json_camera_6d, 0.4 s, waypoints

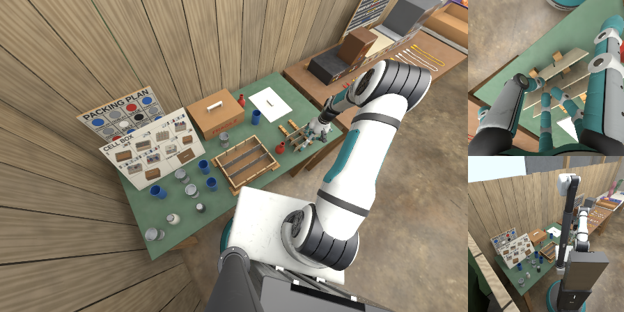R 435 -112 996, -1 42 91, -55 -76 35, 18, tips 0 -17 147, 109 -35 133, 10 14 147, -10 14 146, -111 -36 131. Base. Camera 965, 0 -43 -90
{"arm": {"position": [0.435, -0.112, 0.996], "rotation": [-0.837, 0.491, -0.240, -0.547, -0.761, 0.350], "gripper": 0.018, "thumb": [0.000, -0.017, 0.147], "index": [0.109, -0.035, 0.133], "middle": [0.010, 0.014, 0.147], "ring": [-0.010, 0.014, 0.146], "little": [-0.111, -0.036, 0.131]}, "base": [0.000, 0.000, 0.000]}

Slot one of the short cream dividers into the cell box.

{"arm": {"position": [0.440, -0.104, 1.024], "rotation": [-0.838, 0.493, -0.234, -0.546, -0.761, 0.350], "gripper": 0.018, "thumb": [0.000, -0.016, 0.146], "index": [0.113, -0.036, 0.128], "middle": [0.010, 0.014, 0.146], "ring": [-0.010, 0.014, 0.146], "little": [-0.113, -0.037, 0.129]}, "base": [0.000, 0.000, 0.000]}
